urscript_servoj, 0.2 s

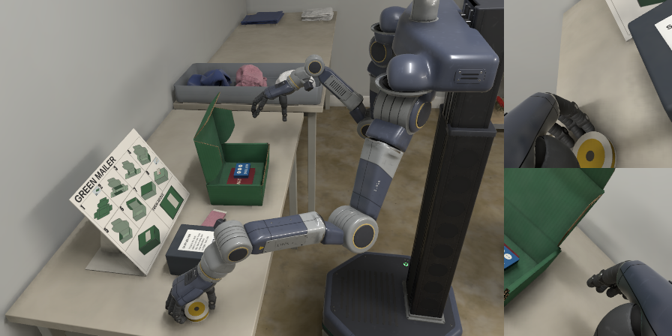R joints 46 14 -37 122 24 -82 -12, 475 -205 139, 26 6 -96, 93 25 26, 96, tips 15 -9 124, 21 101 126, 4 103 126, -13 104 121, -28 103 103. L joints 56 40 -23 65 26 -67 -18, 528 541 15, -1 0 -100, -96 -30 1, 55, tips 15 -8 125, 21 -77 126, 4 -80 126, -13 -74 122, -27 -73 109. Torso joints 544. Base. Camera 205 1098 812, 22 -80 -56, -97 -21 -8
servoj([0.8000, 0.2496, -0.6516, 2.1350, 0.4252, -1.4314, -0.2147]) # right
rq_move(0) # right
set_thumb([0.015, -0.009, 0.124]) # right
set_index([0.021, 0.101, 0.126]) # right
set_middle([0.004, 0.103, 0.126]) # right
set_ring([-0.013, 0.104, 0.121]) # right
set_little([-0.028, 0.103, 0.103]) # right
servoj([0.9701, 0.6952, -0.3977, 1.1366, 0.4476, -1.1762, -0.3211]) # left
rq_move(108) # left
set_thumb([0.015, -0.008, 0.125]) # left
set_index([0.021, -0.077, 0.126]) # left
set_middle([0.004, -0.080, 0.126]) # left
set_ring([-0.013, -0.074, 0.122]) # left
set_little([-0.027, -0.073, 0.109]) # left
set_torso([0.544])
set_base([0.000, 0.000, 0.0000])

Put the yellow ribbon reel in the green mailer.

set_index([0.021, 0.103, 0.126]) # right
set_little([-0.028, 0.103, 0.104]) # right
rq_move(155) # left
set_thumb([0.016, -0.023, 0.124]) # left
set_index([0.021, -0.072, 0.125]) # left
set_middle([0.004, -0.076, 0.125]) # left
set_ring([-0.012, -0.073, 0.122]) # left
set_little([-0.027, -0.075, 0.109]) # left
set_base([0.000, 0.000, -0.0003])
